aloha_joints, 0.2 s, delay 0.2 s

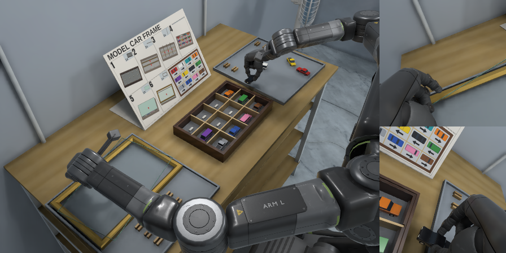R joints 70 68 -75 116 43 -74 73, 485 -332 77, 0 0 -100, 94 -34 0, 7, tips 15 31 124, 16 60 125, 7 45 62, -10 42 56, -22 41 51. L joints 84 46 -84 52 102 -48 2, 670 352 95, -2 -31 -95, -100 5 0, 55, tips 15 1 124, 15 -94 125, 6 -44 74, -10 -40 66, -22 -39 60. Torso joints 265. Base. Camera 129 701 868, 38 -60 -71, -85 -52 -1
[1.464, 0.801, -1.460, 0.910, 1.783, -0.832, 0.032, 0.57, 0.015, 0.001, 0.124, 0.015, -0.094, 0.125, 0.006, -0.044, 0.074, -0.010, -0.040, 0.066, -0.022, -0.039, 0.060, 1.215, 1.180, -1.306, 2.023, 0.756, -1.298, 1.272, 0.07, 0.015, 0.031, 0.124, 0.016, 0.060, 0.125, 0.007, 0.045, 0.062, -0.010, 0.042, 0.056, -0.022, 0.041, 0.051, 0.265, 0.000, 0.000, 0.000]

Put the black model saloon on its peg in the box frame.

[1.463, 0.802, -1.460, 0.911, 1.783, -0.832, 0.032, 0.57, 0.015, 0.001, 0.125, 0.015, -0.095, 0.126, 0.006, -0.043, 0.073, -0.010, -0.040, 0.066, -0.021, -0.039, 0.060, 1.248, 0.906, -1.349, 2.064, 0.694, -1.446, 1.344, 0.00, 0.016, 0.044, 0.120, 0.017, 0.047, 0.121, 0.007, 0.045, 0.062, -0.010, 0.043, 0.056, -0.022, 0.042, 0.050, 0.265, 0.000, 0.000, 0.000]
